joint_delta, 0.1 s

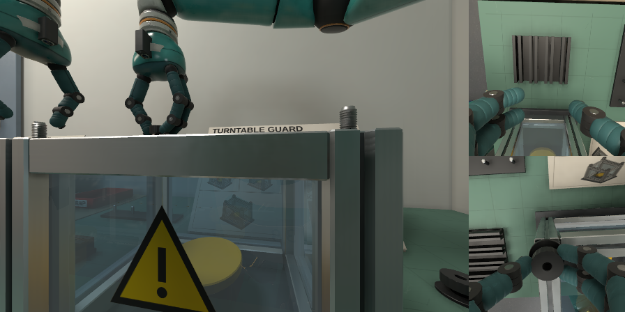R joints 134 39 -81 81 -65 95 9, 483 18 224, 0 0 -100, -46 -89 0, 22, tips 0 -21 145, 12 18 146, -12 18 146. L joints 131 69 -84 94 -65 98 26, 498 194 237, -1 0 -100, 88 -48 -1, 43, tips 0 31 145, 12 -30 146, -12 -30 146. Torso joints 419. Base. Head -17 0. Camera 187 -27 174, 96 -30 0, -30 -96 0

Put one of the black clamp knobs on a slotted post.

R498500499502499498501485t500515494i500488496m500489496 L500500500500500500500501t500501500i500501500m500501500 B500500500 E501500
